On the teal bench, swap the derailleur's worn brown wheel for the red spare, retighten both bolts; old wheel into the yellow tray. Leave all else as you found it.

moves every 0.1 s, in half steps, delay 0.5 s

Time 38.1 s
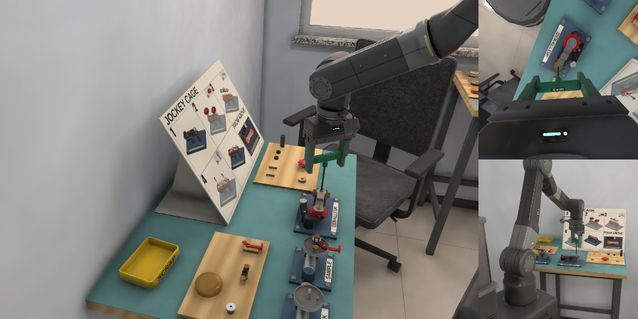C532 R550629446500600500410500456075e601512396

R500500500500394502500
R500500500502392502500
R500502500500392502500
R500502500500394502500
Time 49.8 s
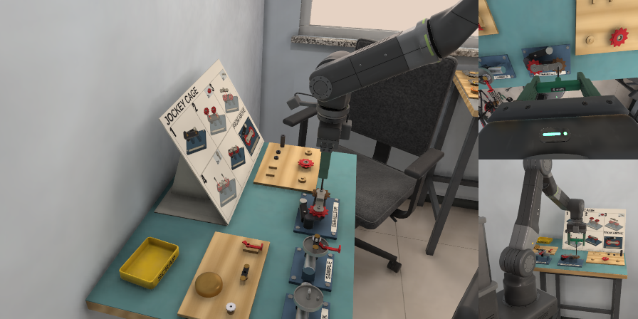C532 R550629446500600500521500598075e601512396

R502502500500392500500
R502502500500392500500
R502502500500392500500
R502502500500390500500
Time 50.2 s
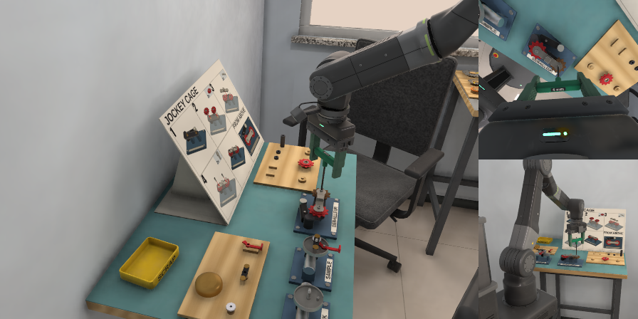C532 R550629446500600500445500583075e601511396

R502502500500390500500
R500502500502392500500
R500502500502392500500
R500502500500392502500
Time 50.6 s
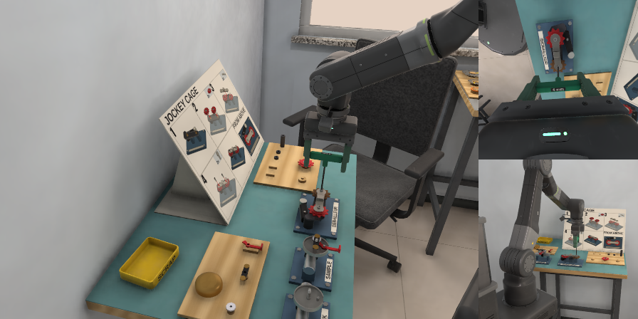C532 R550629446500600500401500517075e601511396

R500502500500392502500
R500502500500392502500
R500502500500390502500
R500502500500390502500
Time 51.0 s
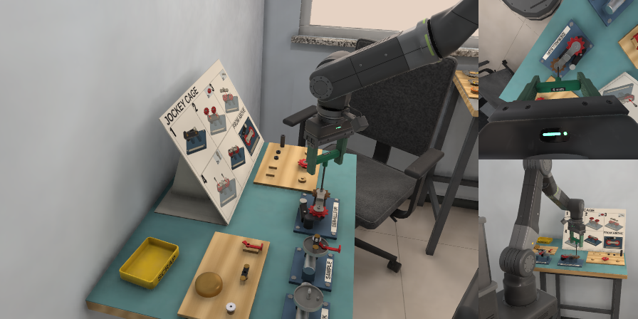C532 R550629446500600500420500439075e601511396

R500502500502392502500
R500502500502392502500
R500502500500392502500
R500502500500392502500
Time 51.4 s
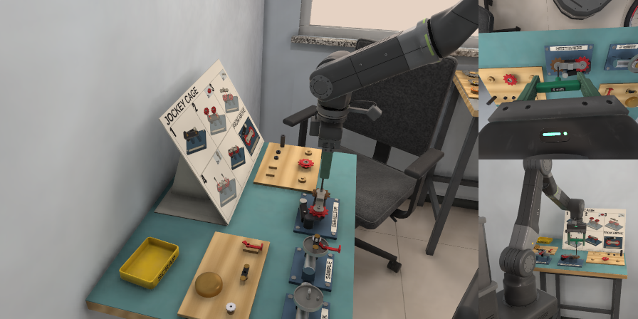C532 R550629446500600500490500401075e601512396

R500502498500392502500
R500502498500392502500
R500502498500390500500
R500502498500398500500
